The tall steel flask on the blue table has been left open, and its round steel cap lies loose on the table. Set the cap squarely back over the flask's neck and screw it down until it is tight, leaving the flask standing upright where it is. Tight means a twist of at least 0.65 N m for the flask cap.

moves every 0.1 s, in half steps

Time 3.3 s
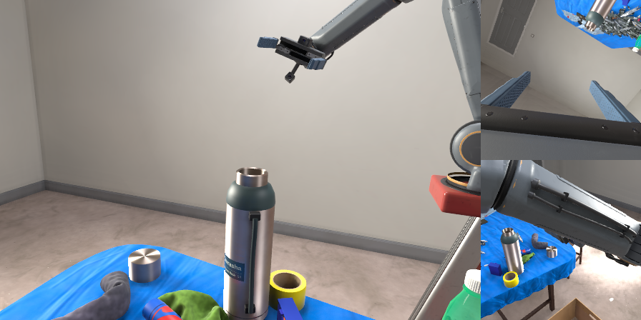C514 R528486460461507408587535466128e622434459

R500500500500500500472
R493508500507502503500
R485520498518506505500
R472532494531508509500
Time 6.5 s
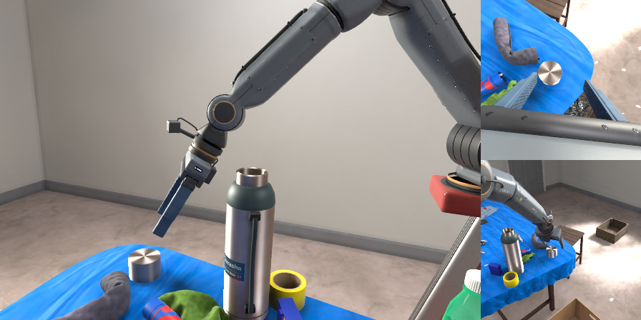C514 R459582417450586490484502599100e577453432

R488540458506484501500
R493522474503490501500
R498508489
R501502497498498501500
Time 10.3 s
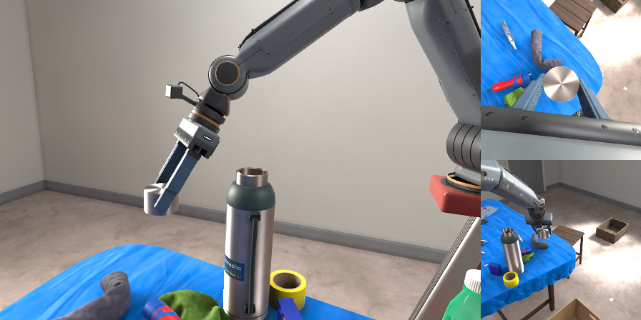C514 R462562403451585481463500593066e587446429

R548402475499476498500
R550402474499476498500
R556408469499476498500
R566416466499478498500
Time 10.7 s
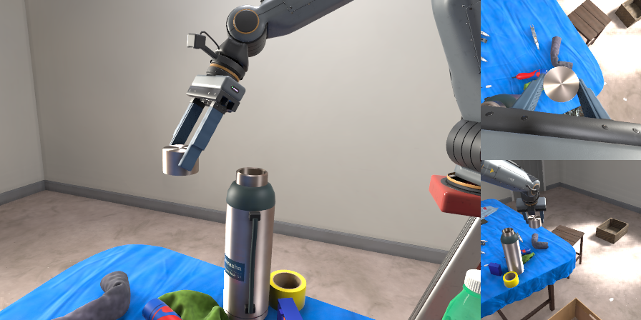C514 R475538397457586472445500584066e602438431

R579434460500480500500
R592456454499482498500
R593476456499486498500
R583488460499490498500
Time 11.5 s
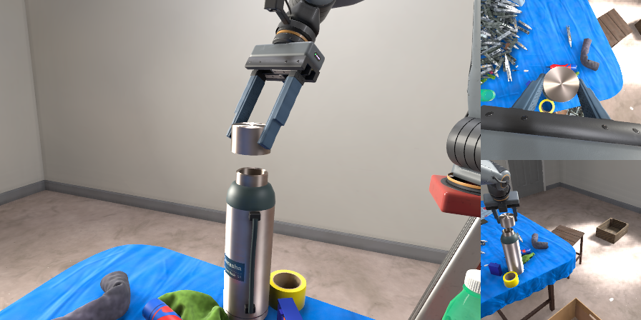C514 R506527383462585465433500575066e629430432

hold
hold
hold
R500502500
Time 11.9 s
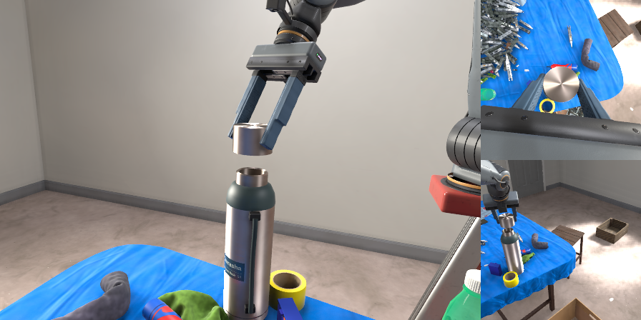C514 R506527383462585465433500574066e629430432

R502506499
R502508499498500501500
R502510499
R502510499499500503500
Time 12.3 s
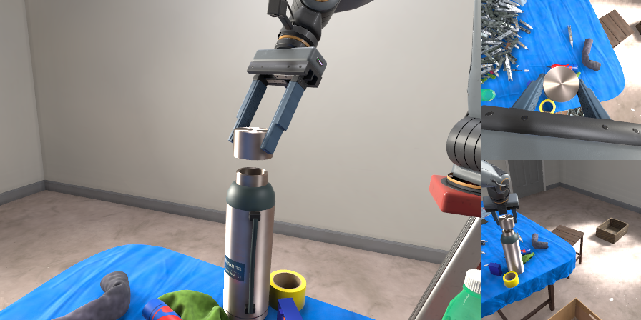C514 R507529383461585464433500574066e629430432

R503510498498500504500
R503508498
R502510499498500501500
R501512497499500503500
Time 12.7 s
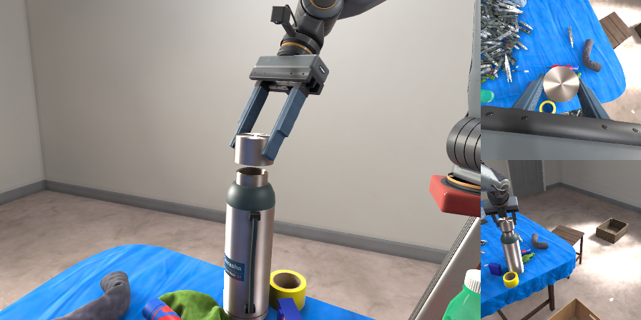C514 R507531382460584463433500574066e629430432

R499510498498500504500
R499508498
R500510500498500501500
R500510500498500501500
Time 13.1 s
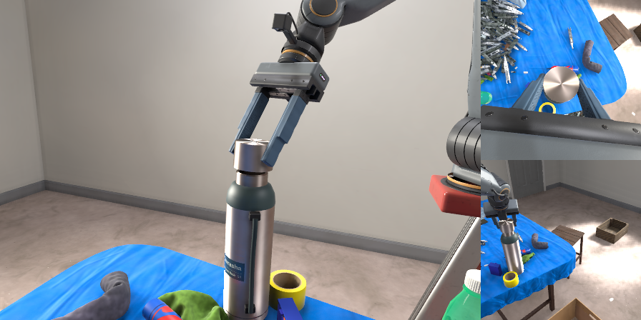C514 R507533382458583462433500574066e629430432

R499510498
R496506498
R495504496
R496502498502500499500
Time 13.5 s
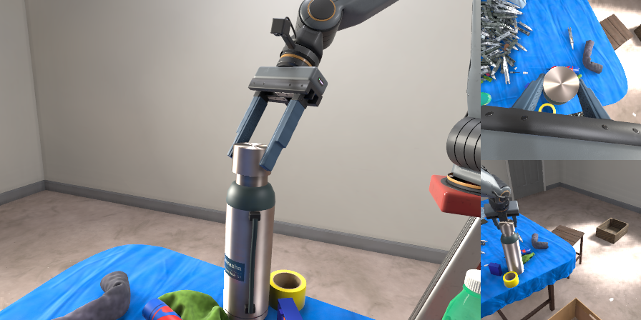C514 R506535381458583462433500574066e627430432

R497506499503500498500
R499508498504500495500
R500512500506500494500
R500512500504500495500
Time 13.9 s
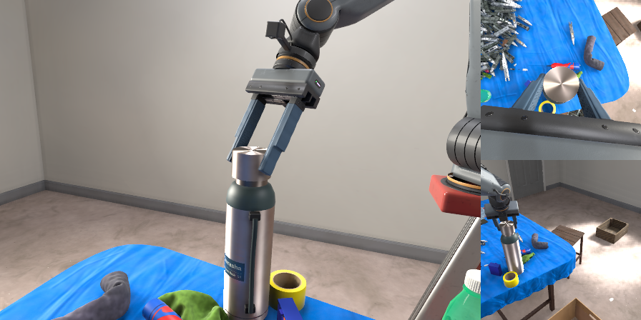C514 R506537381462585465433500574066e625431431

R500510500
R500510500502500499500
R500510500502508499500
R501506502500522500500
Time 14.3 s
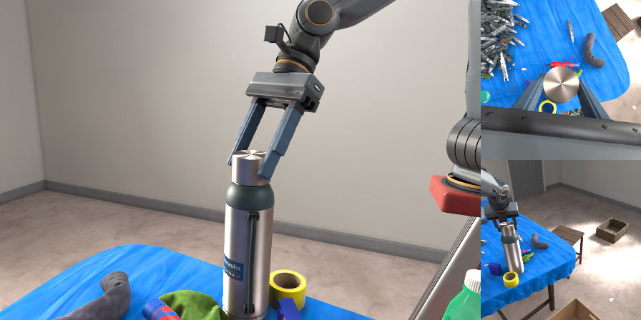C514 R506539381460586467436500577066e624431431

R499506503500534500500
R498506504502540499500
R498506504502540499500
R500506504502538499500
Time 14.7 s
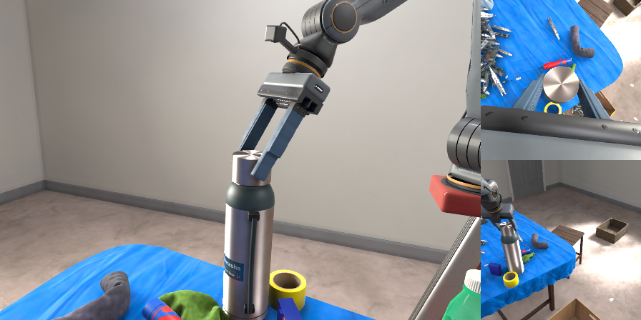C514 R506539382453586478457500590066e627430430

R500506504502538499500
R499506506502540499500
R499506506502540499500
R500506504502538499500
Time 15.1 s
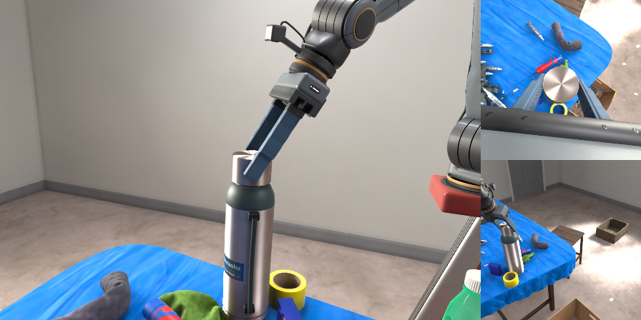C514 R506539382449586494489501599066e627431428

R500506504502532499500
R499506503502516499500
hold
R499506503502502499500
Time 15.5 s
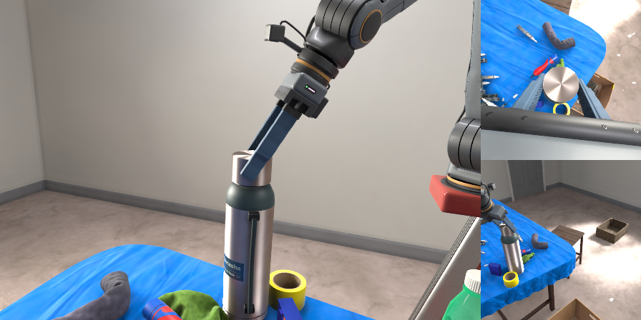C514 R506539382449586499499501600066e626431427

hold
hold
R500500500500500500500
hold
hold
hold
R500500500500500500522
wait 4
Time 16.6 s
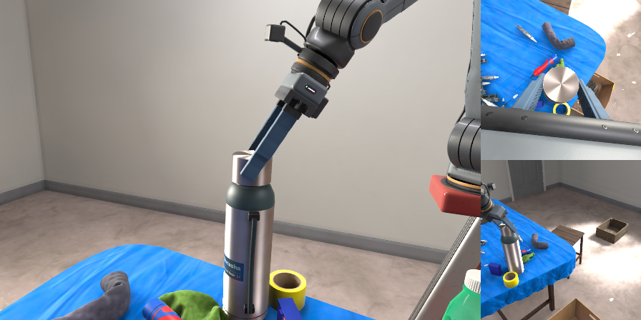C514 R506539382449586499500501600066e626431427

hold
hold
hold
R500500500502494496500
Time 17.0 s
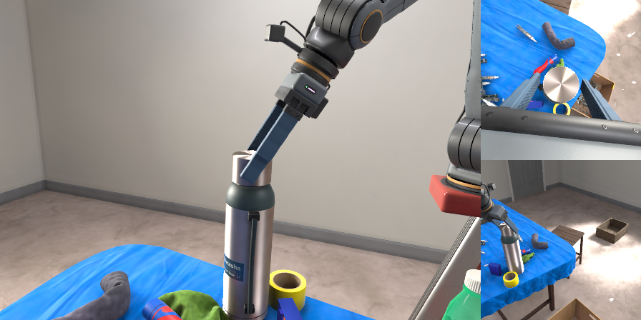C514 R506539382449586499500501600088e626431427

R501502502505478482500
R503502501505462471500
R503502498506448468500
R505502497508440467500
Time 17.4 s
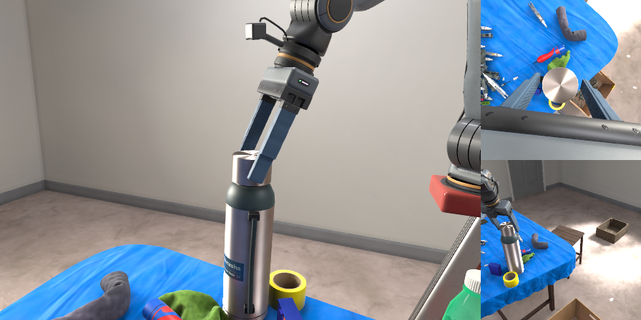C514 R506539382466594492473498596088e620432426

R505504497512430466500
R506504499518414468500
R506502501521400473500
R504502502522392482500
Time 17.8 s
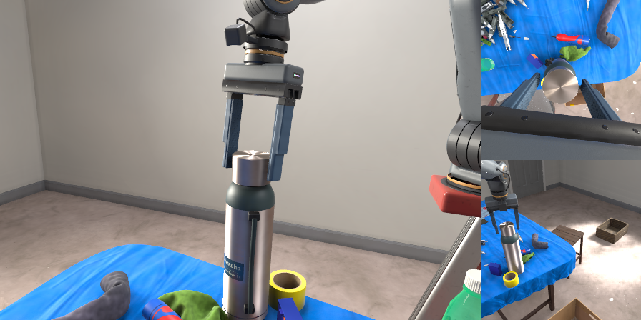C514 R507540382494600493420499560088e605437422

R502502503517392489500
R501502502508394495500
R499500503503394498500
R501500502500394500500
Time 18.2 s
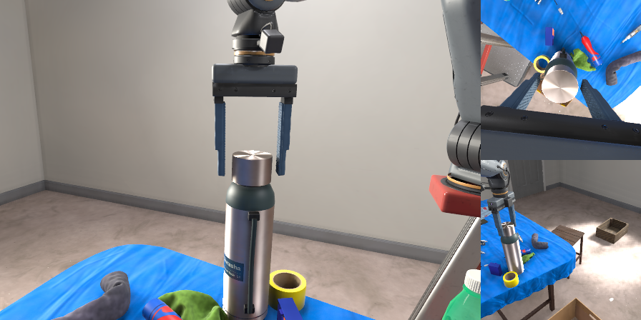C514 R508540383501600501402501482088e601440419

R500502500497392499500
R500500500497394499500
R500500500499394498500
R500498500499392498500
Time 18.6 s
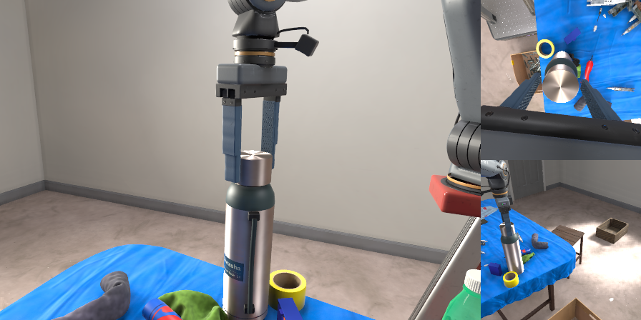C514 R508540383501600501447501415088e601440419

R500500500499398498500
R500500500497416499500
R500500500497438499500
R500500500500468500500
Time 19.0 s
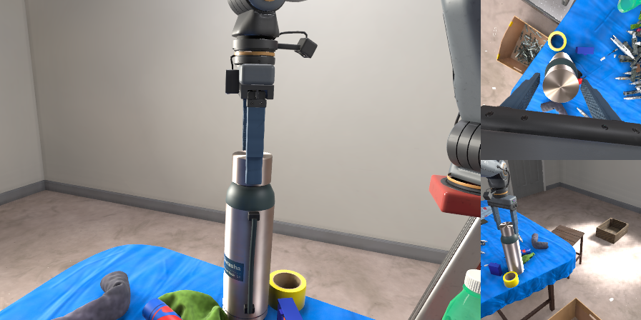C514 R508540383501600501510501400088e601440419

R500500500
R500500500500500500500
hold
R500500500500500500460
R501500502500500500460
R501500502500500500460
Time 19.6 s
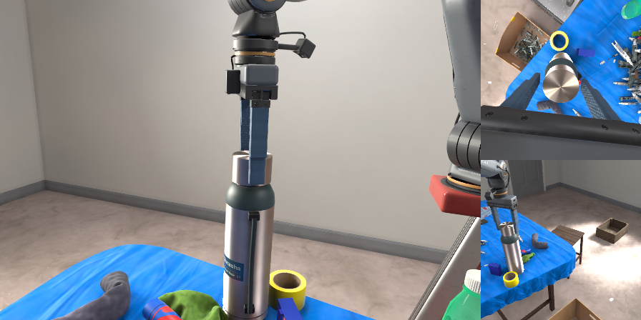C514 R508540383500600501513501401088e601440419

hold
hold
R500498500500500500460
R500500500500500500490
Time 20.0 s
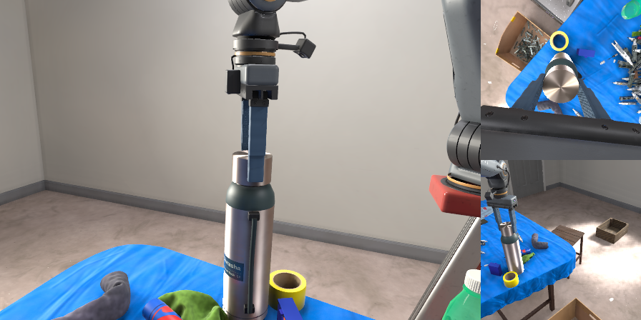C514 R508540383500600501513501401066e601440419

R500506500500500500490
R500512500500500500490
R500518500
R500524500
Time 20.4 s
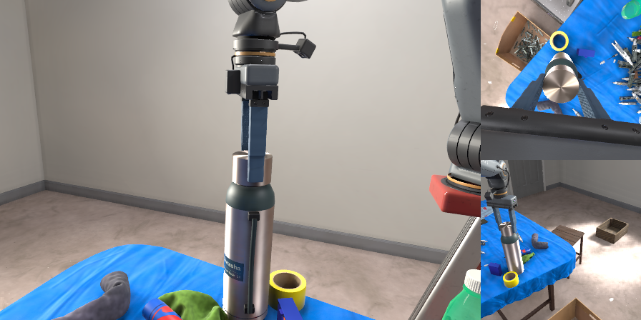C514 R508540383500600501514501401066e601440419

R501528502
R501534502
R501538502
R501540502
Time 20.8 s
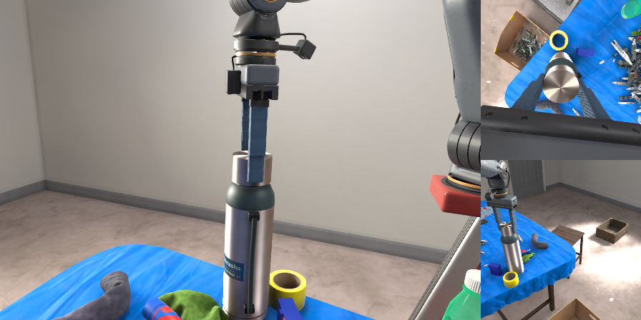C514 R508540383500600500514500401066e601439419

hold
hold
R501540502
R501540502502512499500
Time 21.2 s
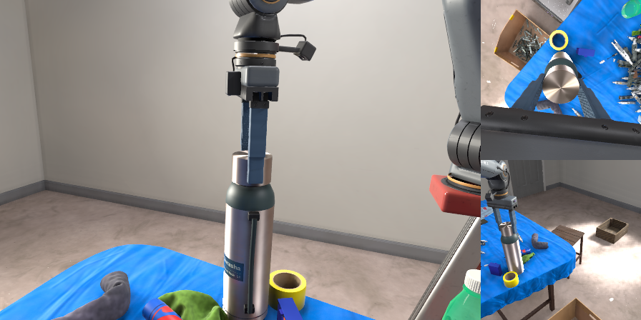C514 R508541383500600500512500401066e601440419

R503540501502544499500
R503540501503572498500
R503540501503582498500
R503540501503584498500
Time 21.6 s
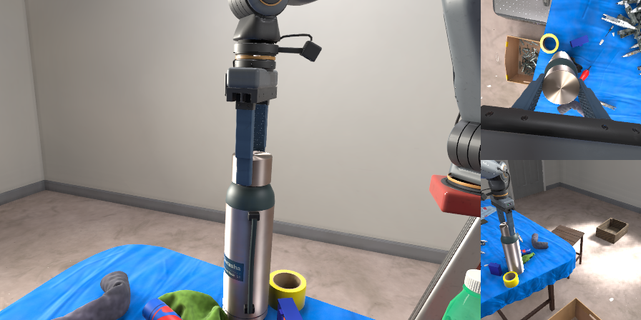C514 R508541383500600500468500405066e601440419

R503538501503584498500
R503540501503584498500
R503540501503584498500
R503540501503584498500
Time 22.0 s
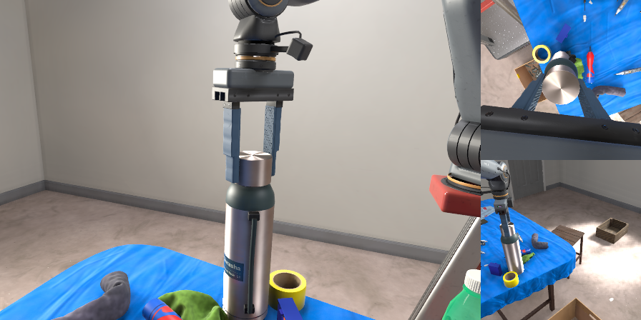C514 R508542383500600500414499449066e601440420

R502540499503584498500
R502540499503584498500
R500540500503584498500
R501540502503584498500
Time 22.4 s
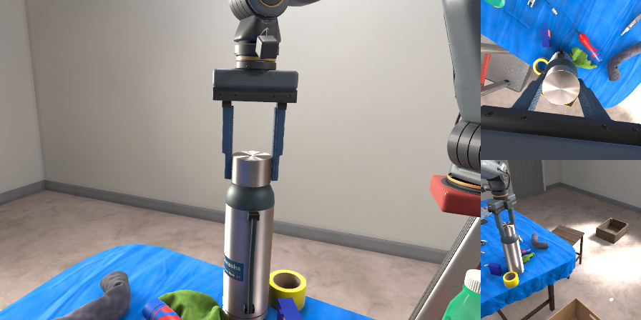C514 R508542383499600500401499511066e601440419

R500540500503584498500
R500540500503584498500
R500540500503584498500
R501540502503584498500
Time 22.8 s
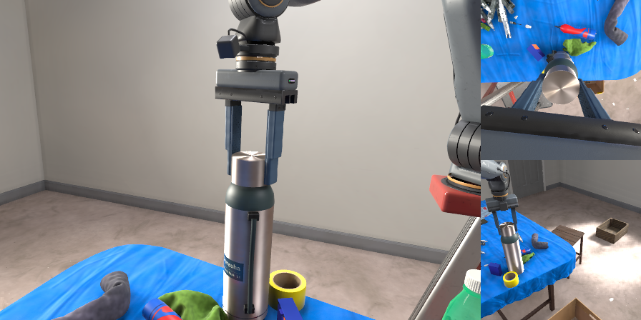C514 R508542383500600500426500568066e601440419

R500540500503584498500
R500540500503584498500
R500540500503584498500
R501542502503586498500
